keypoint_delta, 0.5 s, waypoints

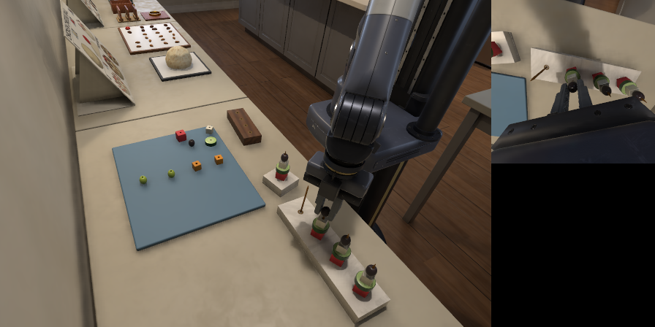R 187 478 400, 0 100 0, 81 0 -58, 18. Base. Camera 590, 3 66 75, 100 -5 0

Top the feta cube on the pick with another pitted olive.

R500506501504500497497500502
